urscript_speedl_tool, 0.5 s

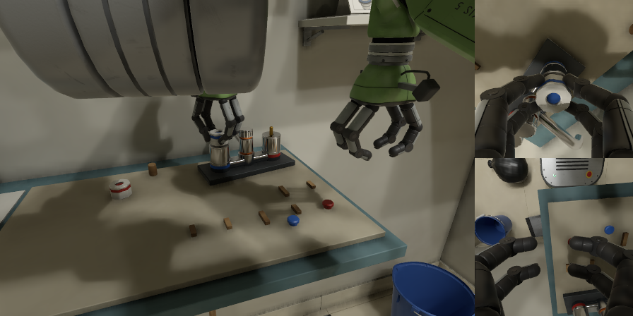R 223 198 446, 0 100 0, -97 0 -24, 35, tips 19 -26 131, 18 25 131, -18 24 130, -18 -25 131. L -51 223 636, 0 100 1, -86 0 51, 21, tips 20 18 145, 18 -19 145, -18 -19 145, -18 18 145. Base. Camera 336, -1 41 91, 100 3 0

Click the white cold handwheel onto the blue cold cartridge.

speedl(in_tool([-0.002, 0.000, 0.001, 0.00, 0.00, 0.00]), a=5) # right
rq_move(184) # right
set_thumb([0.000, 0.000, 0.000]) # right
set_index([0.000, 0.000, 0.000]) # right
set_middle([0.000, 0.000, 0.000]) # right
set_ring([0.000, 0.000, 0.000]) # right
speedl(in_tool([-0.001, 0.002, -0.032, 0.00, 0.00, 0.00]), a=5) # left
rq_move(176) # left
set_thumb([-0.001, 0.025, 0.003]) # left
set_index([0.000, -0.026, 0.003]) # left
set_middle([0.000, -0.027, 0.002]) # left
set_ring([0.000, 0.027, 0.003]) # left
set_base([0.000, 0.000, 0.000])
